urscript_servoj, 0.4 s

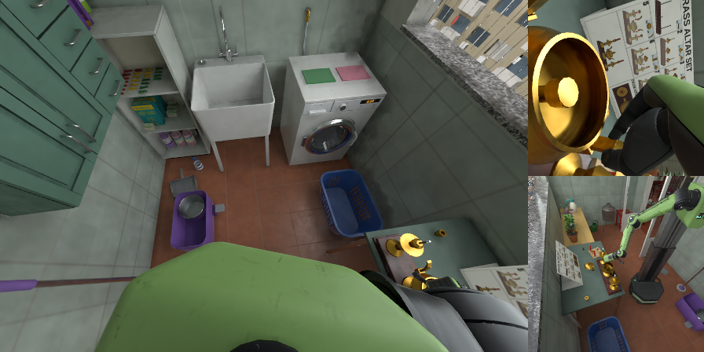R joints -30 48 70 -65 70, 91 -652 195, -60 -22 -77, 36 -93 -1, 3, tips 16 34 124, 17 60 125, 6 45 63, -10 43 56. Torso joints 926. Base. Camera 113 11 963, 47 9 -88, 18 -98 0
servoj([-0.5266, 0.8366, 1.2157, -1.1323, 1.2293])
rq_move(246)
set_thumb([0.016, 0.034, 0.124])
set_index([0.017, 0.060, 0.125])
set_middle([0.006, 0.045, 0.063])
set_ring([-0.010, 0.043, 0.056])
set_torso([0.926])
set_base([0.000, 0.000, 0.0000])

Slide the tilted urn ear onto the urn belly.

servoj([-0.5224, 0.8322, 1.2079, -1.1193, 1.2309])
rq_move(255)
set_thumb([0.018, 0.049, 0.119])
set_index([0.019, 0.042, 0.119])
set_base([0.000, 0.000, 0.0001])
